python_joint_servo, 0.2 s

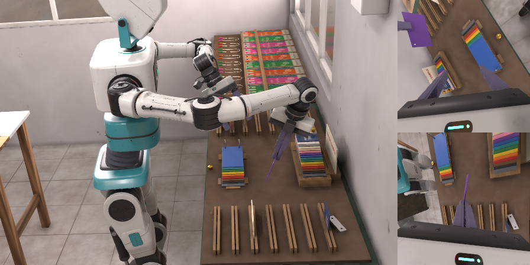R joints 92 38 -88 54 -74 106 -49, 526 -303 197, -29 19 -94, 87 -35 -34, 2. L joints 77 29 -79 125 56 -81 -29, 429 -13 183, 42 -35 -84, -71 45 -54, 100. Torso joints 406. Base. Camera 263 -1727 1039, 1 89 -46, 100 -5 -7
right.servo_j([1.611, 0.661, -1.542, 0.942, -1.300, 1.855, -0.848])
right.gripper.move(0.002)
left.servo_j([1.344, 0.499, -1.385, 2.184, 0.975, -1.413, -0.504])
left.gripper.move(0.100)
torso.move(0.406)
base.move(0.000, 0.000, 0.000)

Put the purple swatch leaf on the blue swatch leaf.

right.servo_j([1.574, 0.629, -1.506, 0.990, -1.203, 1.865, -0.656])
right.gripper.move(0.000)
left.servo_j([1.329, 0.567, -1.381, 2.249, 0.897, -1.311, -0.590])
